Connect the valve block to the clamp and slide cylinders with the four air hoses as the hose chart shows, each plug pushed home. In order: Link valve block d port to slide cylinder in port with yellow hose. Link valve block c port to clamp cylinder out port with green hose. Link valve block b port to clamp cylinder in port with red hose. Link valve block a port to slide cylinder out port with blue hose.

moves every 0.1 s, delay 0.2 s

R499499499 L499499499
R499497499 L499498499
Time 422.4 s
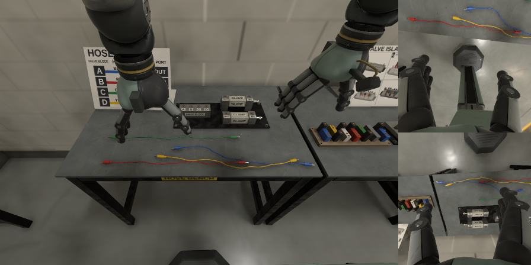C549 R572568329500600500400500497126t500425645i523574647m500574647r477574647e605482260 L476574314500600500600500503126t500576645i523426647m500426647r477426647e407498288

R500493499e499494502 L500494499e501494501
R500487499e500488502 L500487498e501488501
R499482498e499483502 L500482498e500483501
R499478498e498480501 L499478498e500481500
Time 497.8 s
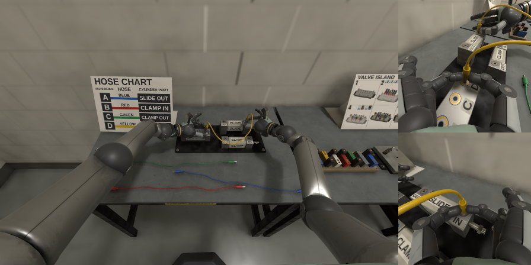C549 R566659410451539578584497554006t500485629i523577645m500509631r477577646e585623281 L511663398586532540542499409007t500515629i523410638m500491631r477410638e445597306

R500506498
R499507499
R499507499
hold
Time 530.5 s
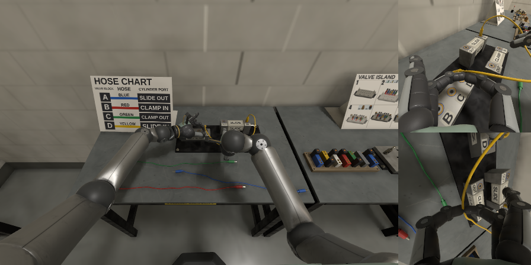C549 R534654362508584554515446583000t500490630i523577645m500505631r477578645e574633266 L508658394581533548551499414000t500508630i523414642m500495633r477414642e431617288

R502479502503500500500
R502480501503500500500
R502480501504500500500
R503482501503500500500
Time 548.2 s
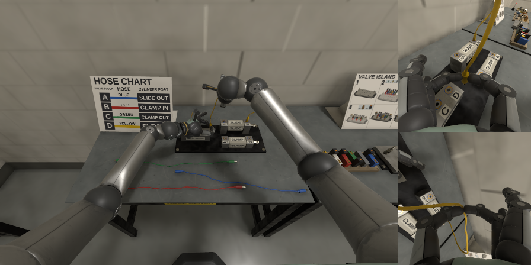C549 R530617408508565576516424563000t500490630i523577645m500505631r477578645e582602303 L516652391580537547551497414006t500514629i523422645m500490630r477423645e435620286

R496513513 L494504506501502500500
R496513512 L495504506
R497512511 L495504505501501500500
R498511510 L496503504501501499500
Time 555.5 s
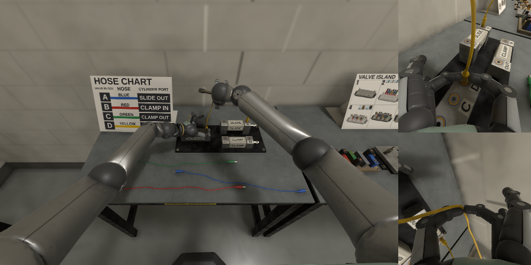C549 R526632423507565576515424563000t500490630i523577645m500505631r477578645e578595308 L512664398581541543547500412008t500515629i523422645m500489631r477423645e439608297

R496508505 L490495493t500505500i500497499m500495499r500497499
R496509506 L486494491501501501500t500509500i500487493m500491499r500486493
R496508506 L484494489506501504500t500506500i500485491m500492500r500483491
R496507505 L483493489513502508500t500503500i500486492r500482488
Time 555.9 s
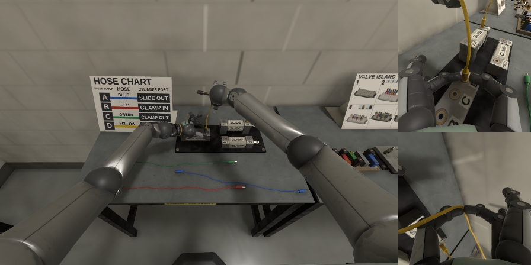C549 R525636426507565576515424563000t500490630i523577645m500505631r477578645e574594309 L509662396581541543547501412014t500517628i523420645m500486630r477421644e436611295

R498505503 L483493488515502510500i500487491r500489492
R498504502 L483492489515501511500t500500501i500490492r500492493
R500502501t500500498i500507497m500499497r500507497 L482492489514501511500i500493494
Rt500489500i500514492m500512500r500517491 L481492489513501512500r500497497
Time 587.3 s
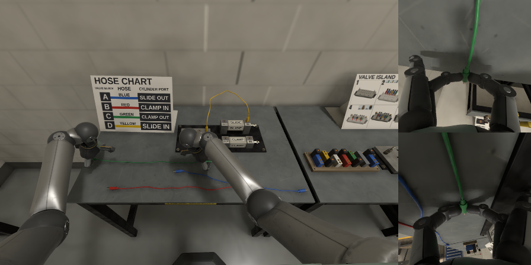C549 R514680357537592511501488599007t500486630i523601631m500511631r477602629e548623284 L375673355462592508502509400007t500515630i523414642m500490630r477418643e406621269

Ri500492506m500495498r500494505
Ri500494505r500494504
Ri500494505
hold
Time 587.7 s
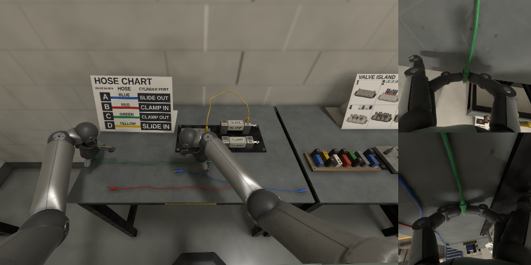C549 R514680357537592511501488599007t500485629i523599633m500510630r477596635e549623284 L375673355462592508502509400007t500515630i523414642m500490630r477418643e406621269

Ri500493505r500495503
Ri500496503r500494504
Rt500501499i500497502m500497499r500498501
Rt500499500i500499501m500500501r500503498
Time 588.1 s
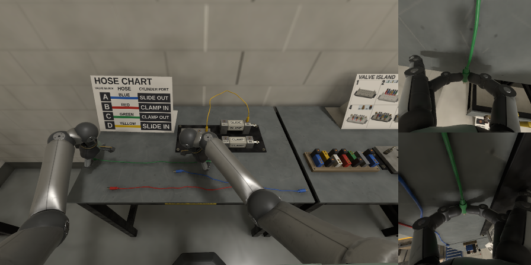C549 R514680357537592511501487599006t500486629i523598633m500510630r477590639e549623284 L375673355462592508502509400007t500515630i523414642m500490630r477418643e406621269

Ri500501500m500501500
Rt500499500
Rt500499500i500499501m500501499
Rt500498500m500502500
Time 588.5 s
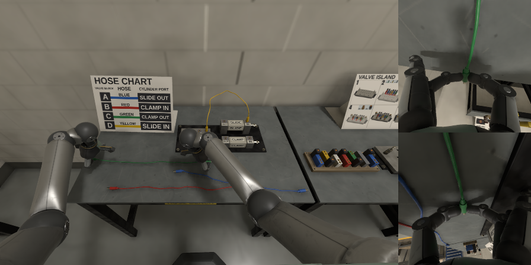C549 R514680357537592511501488599008t500485629i523600632m500511631r477590639e549623284 L375673355462592508502509400007t500515630i523414642m500490630r477418643e406621269

Rt500497500m500503500
Ri500498501
Rt500499500i500498502 Lt500497498m500505497
hold
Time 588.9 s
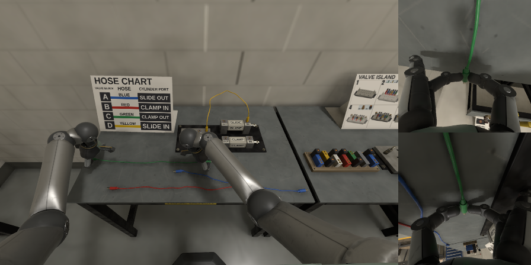C549 R514680357537592511501488599011t500483629i523600632m500512631r477591638e549623284 L375673355462592508502509400007t500515630i523414642m500490630r477418643e406621269

Rt500501500
hold
Ri500497503
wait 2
R501501499
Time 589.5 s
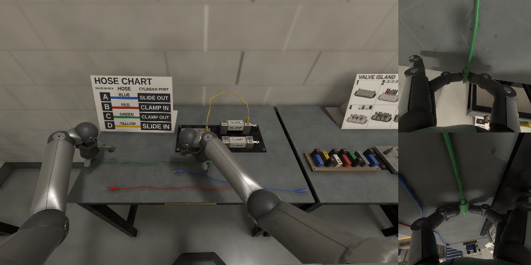C549 R514680357537592511501488599013t500483629i523599632m500514631r477591638e549623284 L375673355462592508502509400007t500514630i523414642m500490630r477418643e406621269

hold
R501502498
R501503498
hold
R501499499500500500500
R501499499499500500500
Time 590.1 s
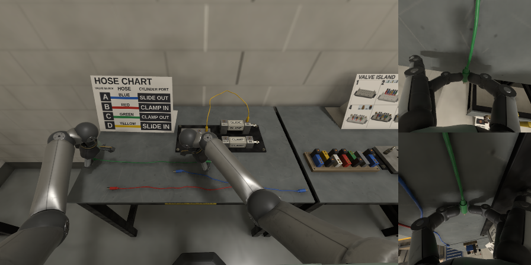C549 R513680357537592512501487599013t500483629i523599633m500514631r477591638e549623284 L375673355462592508502509400007t500514630i523414642m500490630r477418643e406621269

hold
hold
hold
hold
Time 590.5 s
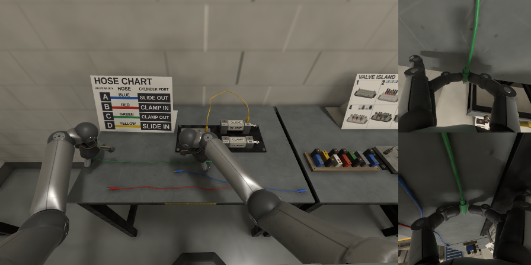C549 R513680357537592512501487599013t500483629i523598633m500514631r477591638e549623284 L375673355462592508502509400007t500514630i523414642m500490630r477418643e406621269

R501501498t500501500i500503497m500499500r500511492
R501502498t500504500i500504496m500496500r500512491
Rt500505500i500504496m500495500
Rm500495500
Rt500499500m500499499
Rt500501499i500502499m500496497r500499501
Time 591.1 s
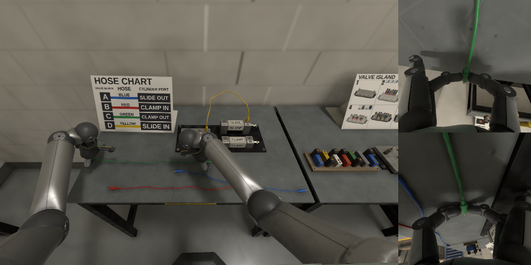C549 R513680357537592512502487599009t500485629i523599632m500512631r477601630e549623284 L375673355462592508502509400007t500514630i523414642m500490630r477418643e406621269

Rt500502498i500498502m500495496r500495504
Ri500495504m500494497r500492506
Ri500493506m500495498r500493506
Rr500494505
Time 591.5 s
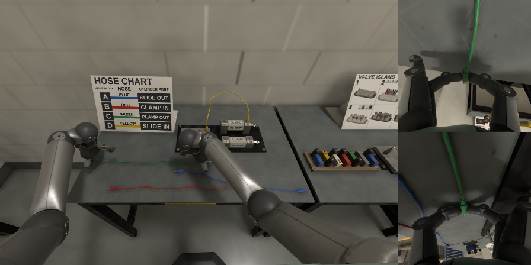C549 R513680357537592512501487599007t500486629i523600631m500511630r477601631e549623284 L375673355462592508502509400007t500514630i523414642m500490630r477418643e406621269

R501500499t500503499i500493506r500493505 Lm500504498
R502498499i500493506r500496503 L503499499
R502496499 L506499499
R502495499r500498501 L512498499
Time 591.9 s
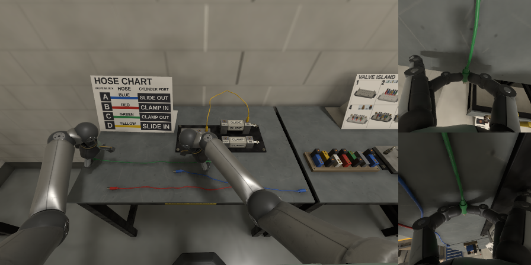C549 R513680357537592512502487599007t500486629i523599633m500510630r477593637e549623284 L375673355462592508502509400007t500514630i523414642m500490630r477418643e406621269

R501493498r500499500 L517497499
R501490498 L523497500
R501489498t500502499m500497499r500498501 L525496500
R501492499i500503498 L518497499
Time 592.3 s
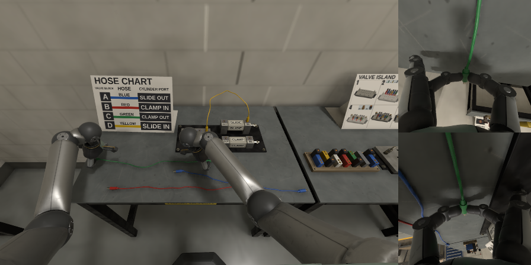C549 R514678357537592511501487599007t500486629i523592638m500510630r477589640e549624283 L379673355462592508502509400007t500514629i523414642m500490630r477418643e409623269

Ri500504497r500499500
Ri500505496r500501499
R500499499r500502498
hold
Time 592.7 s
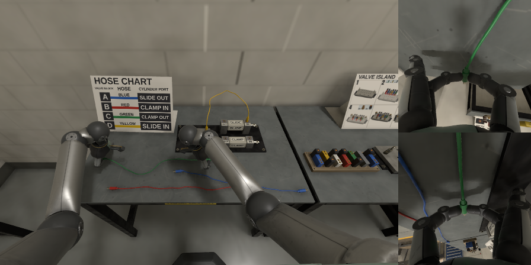C549 R513675357537592511501488599007t500486629i523592638m500511631r477587640e547624283 L386672355462592508502509400007t500514629i523414642m500490630r477418643e413625269

hold
L502498499
hold
hold
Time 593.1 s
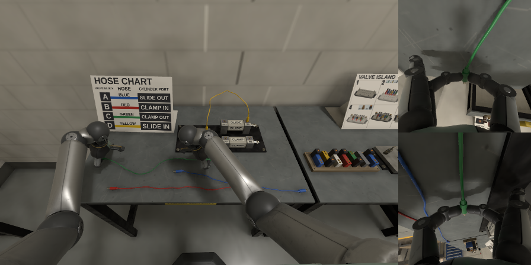C549 R513675357537592511501488599007t500486629i523592638m500511631r477589639e547624283 L386672355462592508502509400007t500514629i523414642m500490630r477418643e413625269

L501498499
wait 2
R502493499504502503500t500504498m500494497r500501500 L505493500506501501500t500493496i500494496m500510495r500498499
R503487500508504507500t500506497i500503498m500490495r500498502 L509488501511502502500t500488492m500517489
R504485499510505508500t500507496i500501500m500489494r500496503 L510485500512503502500t500484489i500495497m500522484r500501500
R504486499509505508500i500499501m500488494r500493504 L510487500511503501500i500498499r500503501
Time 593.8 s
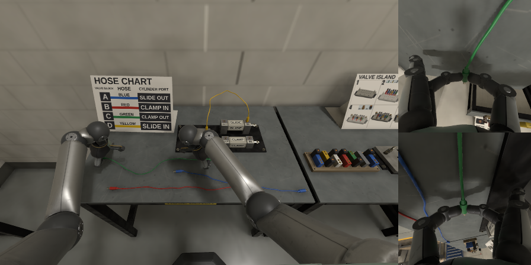C549 R514674357536593513503485599007t500486629i523592638m500511631r477590638e548624282 L387671356462592511501513401007t500514629i523413641m500490630r477417643e413625267

R503492500505504505500t500508496i500497502r500493504 L506492500507502500500t500485490m500521486r500505502
Ri500496502r500494503 Lt500489492i500502501m500516490r500505503
Ri500497502r500494503 Lt500492495i500502501m500512494r500505502
Ri500497502m500488493 Lr500503501
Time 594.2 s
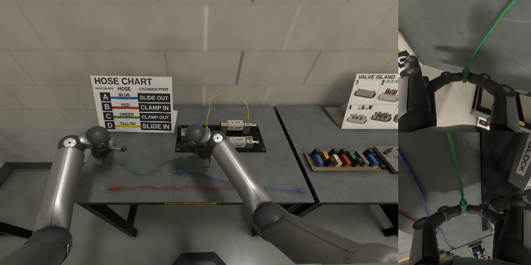C549 R514669358527594522512475596006t500486629i523591639m500510631r477584642e552628278 L390666357461588526497527404006t500514630i523410639m500490630r477419643e408627261

Ri500495503 Lr500501500
Ri500497501r500498501 L502498498
R501498499 L502498499
R502493501503502503500i500498501 L505493501504501500500
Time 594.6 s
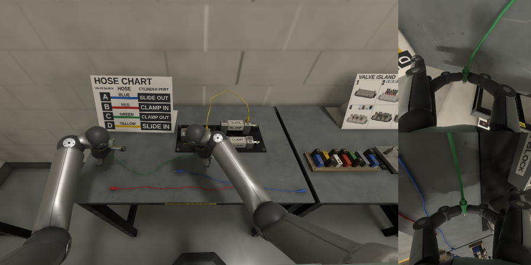C549 R515669358527594521512475596006t500486629i523587641m500510631r477579645e552628277 L390666357461588527497528404006t500514630i523416643m500490631r477424645e409627260

R504488502507505506500i500495502 L509488503508503499500
R505486502508506507500 L512485503510504498500
R505485502508506508500 L514484504510504498500
R505486503507507508500i500497501 L514485504510504497500
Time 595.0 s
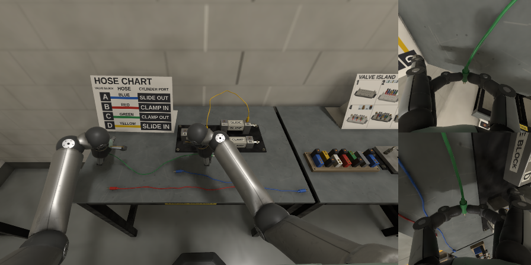C549 R515666358524594525517471594006t500486629i523583643m500510631r477578645e554629276 L392664358462587532495533406006t500514630i523416643m500490631r477423645e407627258

R506488503507507507500 L514486505509504496500
R506487503507507507500 L515486505508504495500e493498496
R507486503507507508500 L515485505508504495500
R507486504507507508500 L515484505507504494500
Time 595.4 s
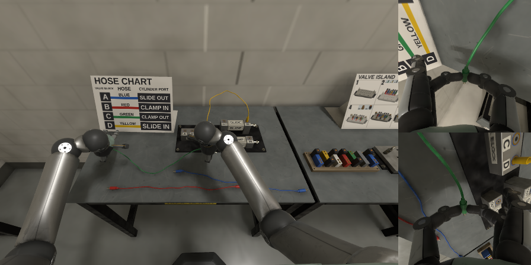C549 R517661360516593534530463588006t500486629i523578645m500510631r477578645e558631273 L398658361468582547492547412006t500514630i523416643m500490631r477423645e402626253

R507486504507507508500 L516484505506504493500
R508486505507507508500 L518484507506504493500
R509486505506508508500 L519483509506504492500
R510485506506508507500 L520482510505504491500
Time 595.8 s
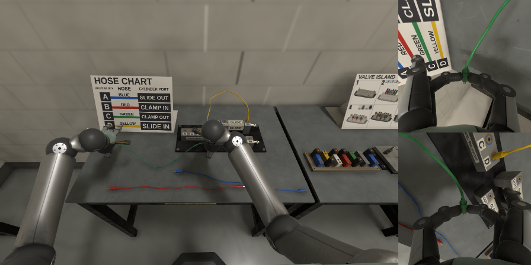C549 R519654363509590542544459580006t500486629i523578645m500510631r477578645e561632271 L404651364478579557491557418006t500514630i523416643m500490631r477423645e403627252

R511485506507507507500 L522481511505503490500
R512485506507507507500 L523481511504503489500
R512485507507508507500 L525480511503503488500
R512485508506507507500 L525482511502502488500e506492522
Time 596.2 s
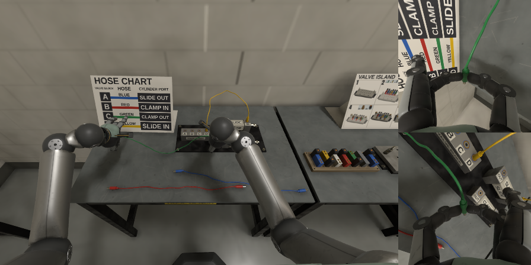C549 R523648366504587550557457570006t500486629i523578645m500510631r477578645e565633269 L413644369492576564495564423006t500514630i523416643m500490631r477423645e411629257

R512485508506507507500 L524483512501501487500e490487519
R510486507506507507500 L522484512500501487500i500495497m500513492r500499500e484485518
R510488507506508507500 L523484512500501486500e485484518
R510489508505507507500 L523487510498501485500t500490494m500515490e488485516
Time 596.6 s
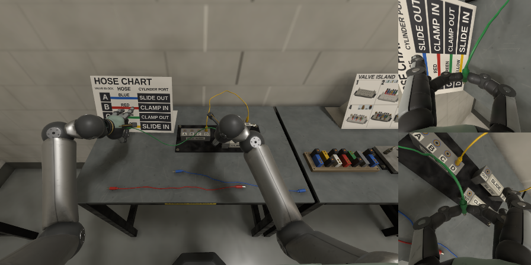C549 R528642370501582557569458559006t500486629i523578645m500510631r477578645e569633268 L424636374508574567505567426006t500514630i523416643m500490631r477423645e413627266

R510490508505507507500 L523490509497500485500t500491495m500513492r500501500e492486516
R508491508504507508500 L523493509496500485500e494488515
R507493508504507508500 L521496508494500485500t500492495m500512493e495488514
R505494508504507508500 L519497507493499485500r500499500e496488513
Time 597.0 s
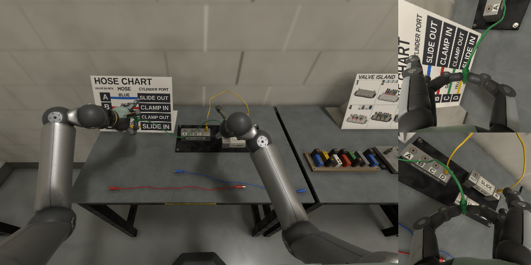C549 R532637374499577563580462547006t500486629i523578645m500510631r477578645e573633268 L435631380524572565519562424006t500514630i523412641m500490631r477423645e408620273

R505495507503507508500 L519498506493498485500e497489512
R506495506503507508500 L519499506493498486500e497489512
R505495506503506508500 L519499507492498486500e498488513
R505495507503506508500 L518498507492498486500e499487514
